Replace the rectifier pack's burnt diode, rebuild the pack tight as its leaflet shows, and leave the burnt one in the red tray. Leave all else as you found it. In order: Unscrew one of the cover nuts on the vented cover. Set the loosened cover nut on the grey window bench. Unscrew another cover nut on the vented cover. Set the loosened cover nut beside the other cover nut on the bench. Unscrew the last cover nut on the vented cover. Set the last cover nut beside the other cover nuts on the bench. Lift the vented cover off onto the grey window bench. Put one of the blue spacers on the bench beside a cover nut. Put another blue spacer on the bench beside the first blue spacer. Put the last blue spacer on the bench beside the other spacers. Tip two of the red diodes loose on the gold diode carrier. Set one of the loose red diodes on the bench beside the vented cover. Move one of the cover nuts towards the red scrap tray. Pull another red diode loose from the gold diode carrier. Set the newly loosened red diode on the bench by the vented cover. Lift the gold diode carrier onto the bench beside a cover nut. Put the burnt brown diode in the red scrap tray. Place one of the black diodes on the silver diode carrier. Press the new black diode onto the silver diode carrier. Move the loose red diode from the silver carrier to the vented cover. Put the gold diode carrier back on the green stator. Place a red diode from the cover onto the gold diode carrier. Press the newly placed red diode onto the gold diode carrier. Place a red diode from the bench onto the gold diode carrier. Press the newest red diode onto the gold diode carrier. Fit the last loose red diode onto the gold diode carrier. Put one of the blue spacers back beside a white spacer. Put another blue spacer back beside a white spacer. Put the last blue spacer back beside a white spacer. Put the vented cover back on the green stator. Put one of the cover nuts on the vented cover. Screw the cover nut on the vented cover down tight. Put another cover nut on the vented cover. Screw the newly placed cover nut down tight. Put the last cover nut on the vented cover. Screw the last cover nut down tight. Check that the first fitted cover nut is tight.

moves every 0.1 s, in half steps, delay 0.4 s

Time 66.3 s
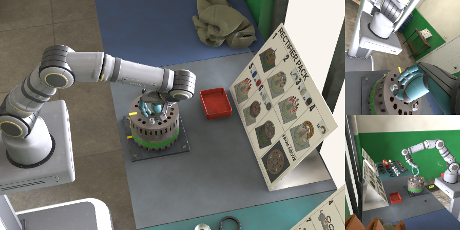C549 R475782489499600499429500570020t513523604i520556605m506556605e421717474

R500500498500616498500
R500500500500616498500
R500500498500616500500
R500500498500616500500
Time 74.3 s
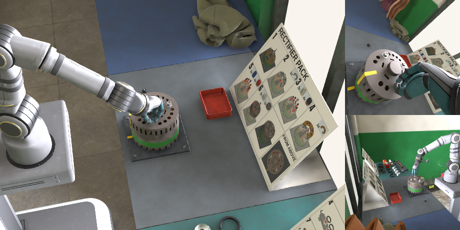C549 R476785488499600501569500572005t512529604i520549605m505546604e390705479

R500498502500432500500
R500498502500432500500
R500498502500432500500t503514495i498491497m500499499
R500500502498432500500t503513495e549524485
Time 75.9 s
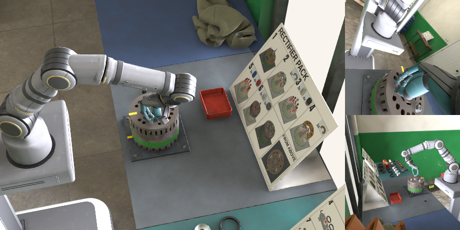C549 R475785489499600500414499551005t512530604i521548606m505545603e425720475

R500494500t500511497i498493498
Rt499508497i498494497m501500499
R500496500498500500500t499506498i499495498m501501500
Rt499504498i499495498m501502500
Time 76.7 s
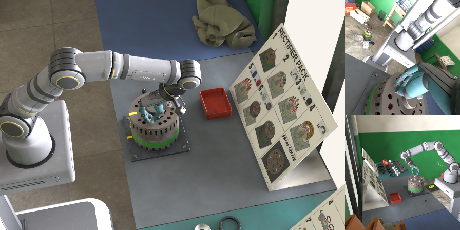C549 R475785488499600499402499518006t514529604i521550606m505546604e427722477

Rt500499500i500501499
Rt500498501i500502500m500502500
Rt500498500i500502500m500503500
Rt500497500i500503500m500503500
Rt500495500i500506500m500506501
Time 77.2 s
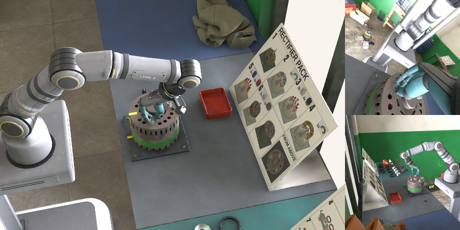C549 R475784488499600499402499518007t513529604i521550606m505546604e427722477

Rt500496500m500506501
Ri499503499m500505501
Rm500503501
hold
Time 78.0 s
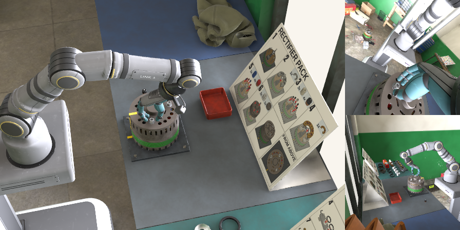C549 R475784489499600499402499518021t513523604i520557605m505556605e426722477

R500488500500512500500
R500484498500526500500
R500484498500540500500
R500490498500566500500
R500494498500592500500
R500498498500610500500
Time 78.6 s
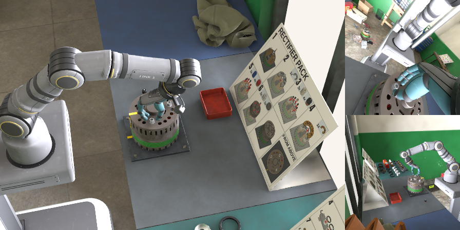C549 R475783489499600499403499522021t513523604i520557605m505556605e426722477

R502498498500616500500
R502498498502618498500
R500498498502616498500
R500498498502616500500
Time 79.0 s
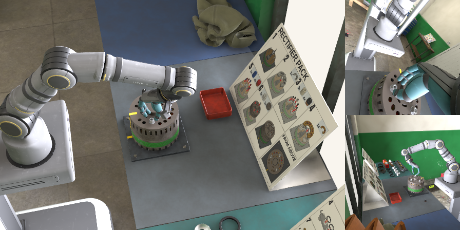C549 R475781489499600499423500563021t513523604i520557605m505556605e423719474

R500500498500616500500
R500500500500616500500
R500500500500616500500
R500498500500616500500
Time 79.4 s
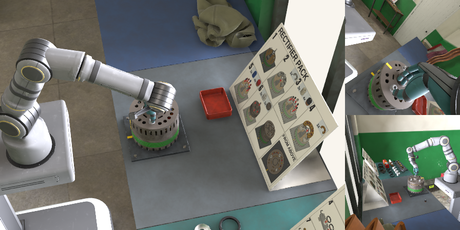C549 R476781489499600500486500599021t513523604i520557605m505556605e411711473

R500498498500614498500
R500500498500610498500
R500500500500604498500
R500498500500600498500
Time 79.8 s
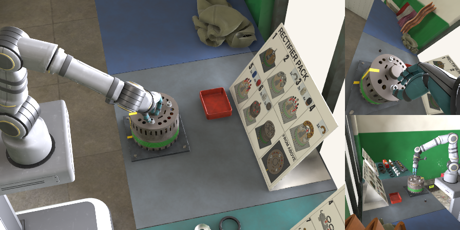C549 R476781489499600501558500582021t513523604i520557605m505556605e394705477

R502496500500596498500
R502498502500596500500e485510572
R502500502500602500500
R502500500500612500500
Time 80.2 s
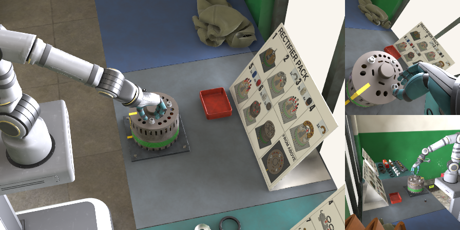C549 R476781488499600501597500525021t513523604i520557605m505556605e380704483

R502500500498616500500e533532603
R502500500498618500500
R502504502500618500500
R502504502500616500500
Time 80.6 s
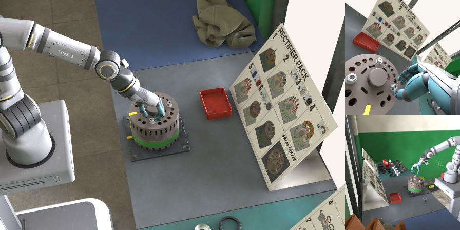C549 R476781487501600501589500455021t513523604i520557605m505556605e377707499

R500502500500616500500
R500502500500616500500
R502502500502616500500
R502502500502608500500
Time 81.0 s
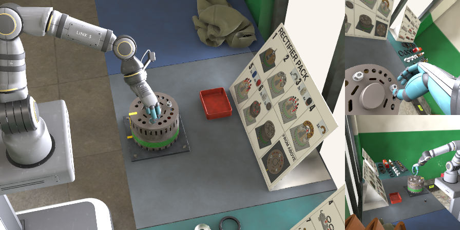C549 R475781487502600500543499409021t513523604i520557605m505556605e384713513

R502504500502584502500
R500508500500558502500
R500512498500536500500
R500516498500522500500
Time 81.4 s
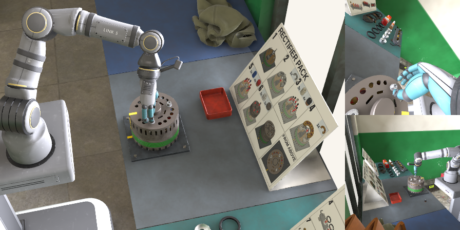C549 R475781487502600499462499408021t513523604i520557605m505556605e405728525

R502514498
R502510498
hold
hold
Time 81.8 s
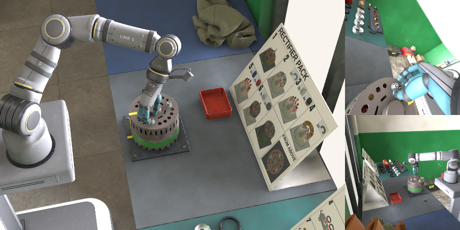C549 R474783488501600498438499422021t513523604i520557605m505556605e412732525

hold
Rt500504500i500497500m500497500
R500500500t500505500i500496500m500496500
Rm500496500
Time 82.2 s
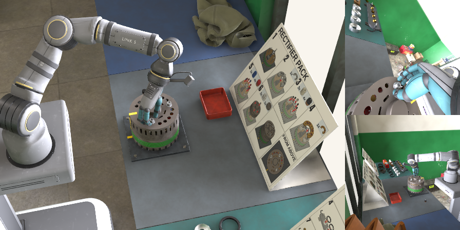C549 R475785488500600498436499423021t513523604i520557605m505556605e414734525

Rt500504500i500496500m500495500
Rt500504500i500496500
Rt500501500i500499500m500499500
Rt500504498i499499499m500499499
Rt500509496i499496498m500497498
Rt501510496
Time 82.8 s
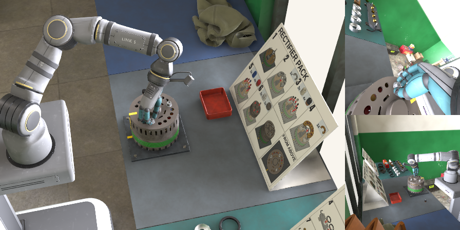C549 R474785488500600498436499423012t513527604i520553605m505551605e413734525

Ri499494498m500497498
Rt501510497i499493498m500497499
hold
hold
Rt501511496
Rm500497499
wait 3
R500498498
hold
hold
R500498496502488500500
R500498496502474500500
R500496496500456500500e460474504
R500496498500442500500
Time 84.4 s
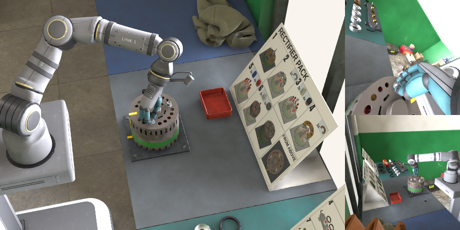C549 R475785488500600498436499423006t513531603i520552605m505547604e413734525

R500498498500434500500
R500498498500432500500i499493498
R500498496500432500500
R500498496500434500500
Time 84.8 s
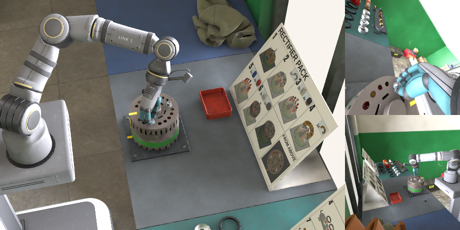C549 R475785488501600499451499413006t513531603i520551605m505547604e408730526

R502498498500434500500t501513496i498492498m499496498e443458472
R502498498500434500500t501515494i498492497
R502498498500432498500t501517494i498491497m500494497
R502498498500432500500t500511497i499494498m500497499
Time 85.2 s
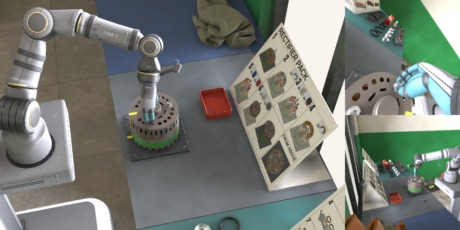C549 R475785487501600500493500400006t513531603i520551605m505547604e397723525

R502498498500432500500t500513495i499493497m500497498
R502498498500432500500t501515494i498492497m500495497
R502498498500432500500t501517493i498491497
R502498498500434500500m500494497
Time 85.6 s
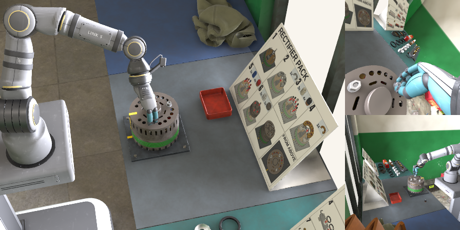C549 R475785487501600500530500405005t513531604i520550605m505546604e389718519

R504498498500434500500t501517493i498490497m500493497
R504498498500434500500
R504498500500432500500
R504498500500432500500
